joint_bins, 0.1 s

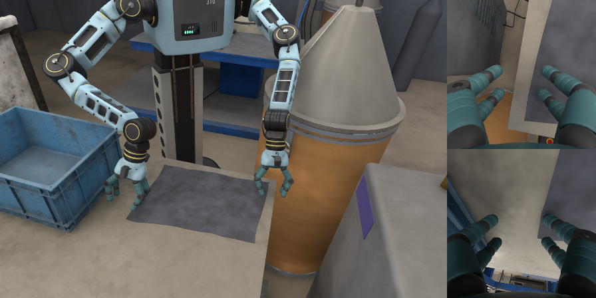R joints 22 59 -46 99 -145 82 171, 438 -415 748, 12 -36 -92, 73 66 -16, 57, tips 19 -38 131, 19 35 131, -19 37 131, -19 -37 131. L joints 76 2 -119 48 -95 34 -69, 616 -4 745, 39 -22 -89, -58 -81 -5, 49, tips 19 33 131, 19 -32 131, -19 -32 131, -19 31 131. Torso joints 690. Camera 1071 -491 1386, -67 43 -60, 51 86 5

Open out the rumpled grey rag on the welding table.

128 128 128 128 128 128 128 131 128 128 128 128 129 129 128 128 128 128 128 128 128 128 128 128 128 128 128 114 128 128 128 128 128 128 128 128 128 128 129 128 128
